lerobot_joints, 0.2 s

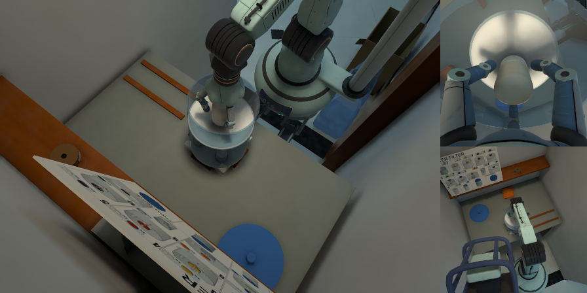R joints 7 -8 113 2 64 -124, 346 -38 205, 0 0 -100, -44 90 0, 68, tips 0 -42 147, 36 20 147, -36 21 147. Torso joints 155. Base. Camera 713 192 916, -36 -22 -91, -62 79 6
{"j1.pos": 6.8, "j2.pos": -8.2, "j3.pos": 112.8, "j4.pos": 1.7, "j5.pos": 64.1, "j6.pos": -123.6, "grip.pos": 48, "thumb_x.pos": 0.0, "thumb_y.pos": -42.0, "thumb_z.pos": 147.1, "index_x.pos": 36.4, "index_y.pos": 20.3, "index_z.pos": 146.8, "middle_x.pos": -36.1, "middle_y.pos": 20.8, "middle_z.pos": 146.7, "t1.pos": 155.0, "forward.pos": 0.0, "left.pos": 0.0, "turn_left.pos": 0.0}

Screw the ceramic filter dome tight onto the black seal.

{"j1.pos": 6.5, "j2.pos": -8.1, "j3.pos": 112.7, "j4.pos": 1.1, "j5.pos": 64.2, "j6.pos": -150.5, "grip.pos": 38, "thumb_x.pos": 0.0, "thumb_y.pos": -32.0, "thumb_z.pos": 147.1, "index_x.pos": 27.9, "index_y.pos": 15.8, "index_z.pos": 146.8, "middle_x.pos": -28.6, "middle_y.pos": 16.3, "middle_z.pos": 146.7, "t1.pos": 155.0, "forward.pos": 0.0, "left.pos": -0.2, "turn_left.pos": 0.0}
